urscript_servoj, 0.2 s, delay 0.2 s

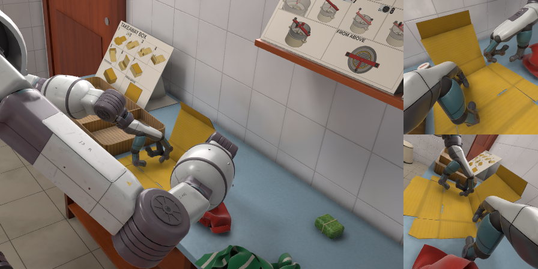R joints 48 55 -53 98 87 -47 -41, 633 -229 31, 5 9 -99, 43 89 10, 28, tips 24 25 133, 25 92 135, 9 54 93. L joints 47 33 -64 111 21 -60 66, 582 -58 18, -6 -32 -94, -98 18 0, 28, tips 24 -25 133, 25 -91 135, 9 -54 93. Torso joints 537. Base. Camera -148 -1115 893, 58 65 -50, 77 -63 8
servoj([0.8409, 0.9599, -0.9199, 1.7156, 1.5146, -0.8151, -0.7215]) # right
rq_move(195) # right
set_thumb([0.024, 0.025, 0.133]) # right
set_index([0.025, 0.092, 0.135]) # right
set_middle([0.009, 0.054, 0.093]) # right
servoj([0.8204, 0.5735, -1.1187, 1.9369, 0.3663, -1.0507, 1.1452]) # left
rq_move(196) # left
set_thumb([0.024, -0.025, 0.133]) # left
set_index([0.025, -0.091, 0.135]) # left
set_middle([0.009, -0.054, 0.093]) # left
set_torso([0.537])
set_base([0.000, 0.000, 0.0000])

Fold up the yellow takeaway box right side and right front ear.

servoj([0.8265, 0.9385, -0.9278, 1.6768, 1.5108, -0.8064, -0.7549]) # right
rq_move(194) # right
set_thumb([0.024, 0.024, 0.133]) # right
servoj([0.8185, 0.5648, -1.1211, 1.9208, 0.3586, -1.0490, 1.1427]) # left
set_index([0.024, -0.091, 0.135]) # left
set_base([0.000, 0.000, 0.0001])
